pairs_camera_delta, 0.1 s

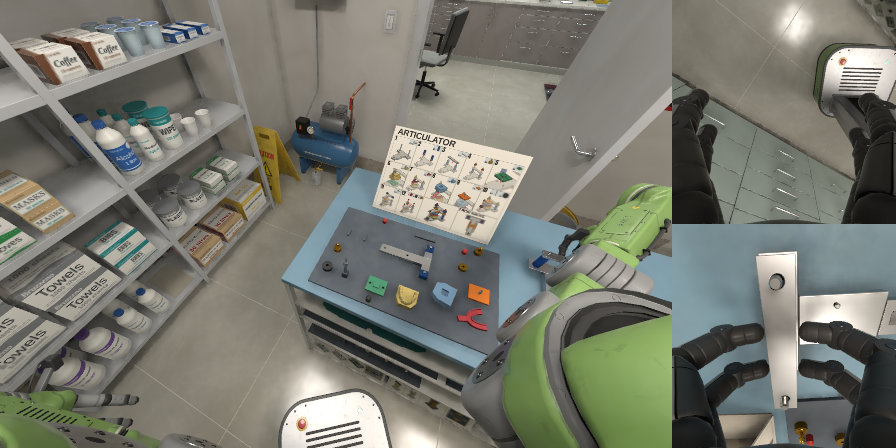R 681 118 722, 1 64 77, -45 69 -57, 26, tips 18 -23 130, 18 19 130, -18 20 130, -18 -21 130. L -485 382 478, 0 64 77, 98 -13 11, 126, tips 18 74 147, 18 -74 147, -18 -74 147, -18 74 147. Base. Head -10 50. Camera 698, 0 -64 -77

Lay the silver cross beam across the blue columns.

R: position x=+0 y=+0 z=+0 rotation rx=+0.1 ry=+0.1 rz=-0.1 grip=+9 thumb thumb_x=+0 thumb_y=-4 thumb_z=+0 index index_x=+0 index_y=+5 index_z=+0 middle middle_x=+0 middle_y=+4 middle_z=+0 ring ring_x=+0 ring_y=-4 ring_z=+0 | L: position x=+0 y=+0 z=+0 | base forward=+0 left=+0 turn_left=+0.0
